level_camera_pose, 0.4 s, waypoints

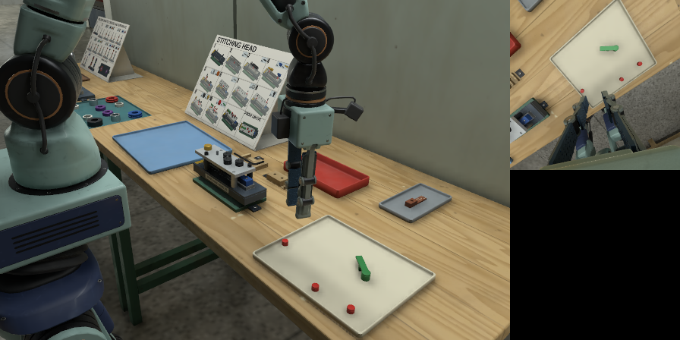R 81 390 665, 0 100 0, 29 0 -96, 33. Base. Camera 522, 0 45 90, 100 -1 0
R520598416500600500529500404033 B500500500

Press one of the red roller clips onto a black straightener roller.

R536603390500600500518500402034
